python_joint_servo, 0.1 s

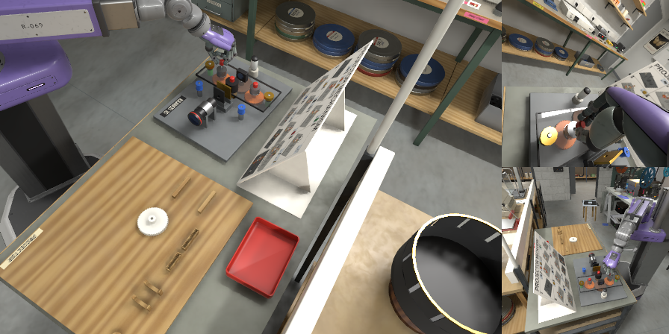R joints -67 90 56 -2 -53 3, 297 602 102, 0 0 -100, 44 90 0, 10, tips 15 35 122, 24 60 122, 6 59 123, -8 30 74, -18 31 66. Torso joints 662. Base. Camera 1033 111 842, -42 37 -83, 59 80 6
arm.servo_j([-1.166, 1.575, 0.056, -0.035, -0.926, 0.059])
arm.gripper.move(0.010)
arm.move_thumb(0.015, 0.035, 0.122)
arm.move_index(0.024, 0.060, 0.122)
arm.move_middle(0.006, 0.059, 0.123)
arm.move_ring(-0.008, 0.030, 0.074)
arm.move_little(-0.018, 0.031, 0.066)
torso.move(0.662)
base.move(0.000, 0.000, 0.000)

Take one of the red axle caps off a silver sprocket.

arm.servo_j([-1.165, 1.576, 0.056, -0.035, -0.928, 0.059])
arm.gripper.move(0.007)
arm.move_thumb(0.015, 0.037, 0.121)
arm.move_index(0.023, 0.059, 0.123)
arm.move_middle(0.006, 0.058, 0.123)
arm.move_ring(-0.009, 0.030, 0.074)
arm.move_little(-0.018, 0.032, 0.068)
